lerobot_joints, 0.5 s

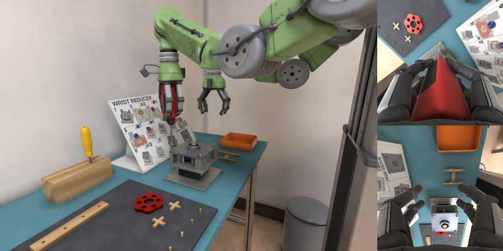R joints 1 -39 68 87 112 158 -69, 375 -203 195, 0 1 -100, -100 1 0, 69, tips 18 -43 147, 18 43 147, -18 43 147, -18 -43 147. L joints -23 -30 84 62 114 155 -82, 413 56 234, 0 0 -100, 77 -63 0, 21, tips 20 19 145, 18 -19 145, -18 -15 145, -18 17 146. Torso joints 824. Base. Camera 47 582 350, 48 -84 -25, -87 -50 -2
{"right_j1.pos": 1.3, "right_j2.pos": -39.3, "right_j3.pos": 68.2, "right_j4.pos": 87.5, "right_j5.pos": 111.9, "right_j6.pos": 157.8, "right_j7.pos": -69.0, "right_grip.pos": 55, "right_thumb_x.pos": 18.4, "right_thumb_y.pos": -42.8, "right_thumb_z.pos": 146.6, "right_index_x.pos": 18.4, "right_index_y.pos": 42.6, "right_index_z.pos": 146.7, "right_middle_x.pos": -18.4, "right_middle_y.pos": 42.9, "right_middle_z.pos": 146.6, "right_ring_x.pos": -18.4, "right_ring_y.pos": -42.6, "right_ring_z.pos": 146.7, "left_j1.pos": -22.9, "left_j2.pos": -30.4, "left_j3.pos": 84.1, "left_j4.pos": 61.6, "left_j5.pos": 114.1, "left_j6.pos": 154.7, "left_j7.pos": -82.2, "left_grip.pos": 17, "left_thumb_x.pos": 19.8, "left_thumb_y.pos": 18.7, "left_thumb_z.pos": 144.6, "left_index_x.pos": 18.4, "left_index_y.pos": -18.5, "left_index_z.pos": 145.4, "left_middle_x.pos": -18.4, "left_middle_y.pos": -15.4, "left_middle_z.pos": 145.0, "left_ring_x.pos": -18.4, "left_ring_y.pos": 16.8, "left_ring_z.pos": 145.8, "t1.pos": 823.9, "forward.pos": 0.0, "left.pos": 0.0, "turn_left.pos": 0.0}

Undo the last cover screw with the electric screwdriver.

{"right_j1.pos": 1.3, "right_j2.pos": -39.2, "right_j3.pos": 68.5, "right_j4.pos": 87.0, "right_j5.pos": 111.7, "right_j6.pos": 158.0, "right_j7.pos": -69.2, "right_grip.pos": 55, "right_thumb_x.pos": 18.4, "right_thumb_y.pos": -42.9, "right_thumb_z.pos": 146.6, "right_index_x.pos": 18.4, "right_index_y.pos": 43.5, "right_index_z.pos": 146.5, "right_middle_x.pos": -18.4, "right_middle_y.pos": 43.5, "right_middle_z.pos": 146.5, "right_ring_x.pos": -18.4, "right_ring_y.pos": -43.4, "right_ring_z.pos": 146.5, "left_j1.pos": -22.7, "left_j2.pos": -30.1, "left_j3.pos": 81.8, "left_j4.pos": 62.9, "left_j5.pos": 115.4, "left_j6.pos": 153.4, "left_j7.pos": -81.2, "left_grip.pos": 5, "left_thumb_x.pos": 18.5, "left_thumb_y.pos": -11.0, "left_thumb_z.pos": 128.8, "left_index_x.pos": 18.4, "left_index_y.pos": 25.6, "left_index_z.pos": 117.4, "left_middle_x.pos": -18.4, "left_middle_y.pos": 26.1, "left_middle_z.pos": 116.5, "left_ring_x.pos": -18.4, "left_ring_y.pos": -26.2, "left_ring_z.pos": 116.9, "t1.pos": 823.0, "forward.pos": 0.1, "left.pos": -0.1, "turn_left.pos": 0.0}
